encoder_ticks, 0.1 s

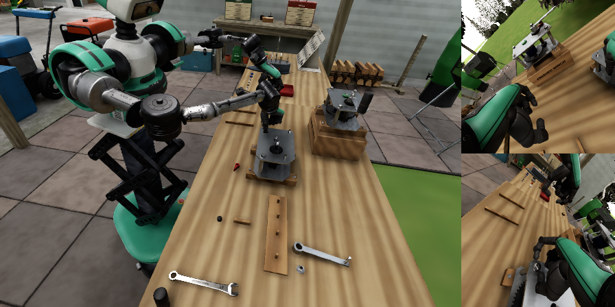R joints 89 13 -83 67 102 -62 -36, 542 96 960, 0 0 -100, 8 100 0, 7, tips 6 31 107, 30 62 108, 6 44 71, -10 41 63, -21 40 57. L joints 88 75 -74 120 60 -79 61, 501 300 1023, 0 0 -100, -97 -26 0, 16, tips 17 -25 106, 17 -68 107, 6 -43 74, -10 -40 66, -21 -39 60. Torso joints 256. Base. Camera 662 -687 1447, -24 74 -62, 93 35 5
3064,2193,1109,2815,3210,1347,1638,7,6,31,107,30,62,108,6,44,71,-10,41,63,-21,40,57,3050,2902,1212,3415,2736,1145,2737,16,17,-25,106,17,-68,107,6,-43,74,-10,-40,66,-21,-39,60,256,0,0,2048

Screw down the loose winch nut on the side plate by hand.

3064,2194,1109,2815,3210,1347,1638,0,10,39,106,25,55,106,6,44,71,-10,41,63,-21,40,57,3050,2902,1212,3415,2736,1145,2738,16,17,-25,106,17,-68,107,6,-43,74,-10,-40,66,-21,-39,60,256,0,0,2048
